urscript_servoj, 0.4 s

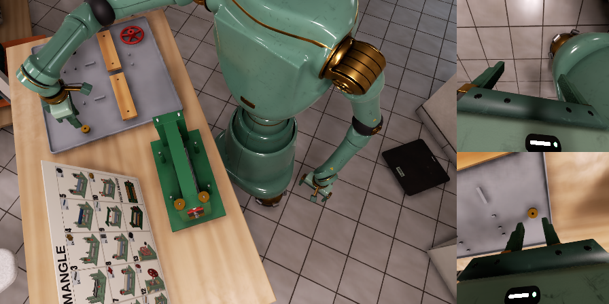R joints 77 48 -60 80 117 -125 -81, 561 -350 943, 0 0 -100, 47 88 0, 37. L joints -18 20 -17 56 28 -30 14, 75 343 423, 1 1 -100, 0 -100 -1, 110. Torso joints 300. Base. Camera 645 315 1765, -32 -26 -91, -64 77 1
servoj([1.3478, 0.8295, -1.0521, 1.3972, 2.0369, -2.1765, -1.4106]) # right
rq_move(170) # right
servoj([-0.3078, 0.3527, -0.3018, 0.9842, 0.4937, -0.5229, 0.2389]) # left
rq_move(0) # left
set_torso([0.300])
set_base([0.000, 0.000, 0.0000])

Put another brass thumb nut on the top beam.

servoj([1.3196, 0.8286, -1.0454, 1.3998, 2.0054, -2.1476, -1.4286]) # right
servoj([-0.3076, 0.3530, -0.3022, 0.9847, 0.4947, -0.5245, 0.2391]) # left
set_base([0.000, 0.000, -0.0008])
